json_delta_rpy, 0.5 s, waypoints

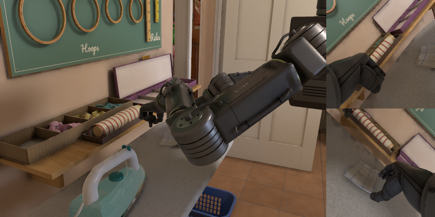R 484 -92 962, 11 8 -99, 97 19 12, 49, tips 13 8 105, 17 69 105, 3 71 106, -10 72 102, -23 72 92. L 539 132 1011, 24 -7 -97, -94 25 -25, 0, tips 18 -37 67, 15 -41 105, 5 -37 63, -8 -34 55, -18 -32 50. Base. Camera 37 911 1366, 48 -82 -30, -87 -50 0

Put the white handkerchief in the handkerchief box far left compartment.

{"right": {"position": {"x": -0.7, "y": 45.6, "z": -43.3}, "rotation": {"roll": -1.2, "pitch": 0.6, "yaw": -0.4}, "grip": 0.36, "thumb": {"thumb_x": 0.0, "thumb_y": 10.8, "thumb_z": -0.4}, "index": {"index_x": 0.0, "index_y": -10.1, "index_z": -0.3}, "middle": {"middle_x": 0.0, "middle_y": -10.0, "middle_z": -0.5}, "ring": {"ring_x": 0.0, "ring_y": -11.3, "ring_z": 0.1}, "little": {"little_x": -0.1, "little_y": -9.0, "little_z": -0.2}}, "left": {"thumb": {"thumb_x": 0.0, "thumb_y": -0.1, "thumb_z": -0.2}, "index": {"index_x": 0.0, "index_y": 0.1, "index_z": 0.2}, "middle": {"middle_x": 0.0, "middle_y": 0.0, "middle_z": -0.1}, "ring": {"ring_x": 0.0, "ring_y": 0.0, "ring_z": -0.1}, "little": {"little_x": 0.1, "little_y": 0.0, "little_z": -0.1}}}
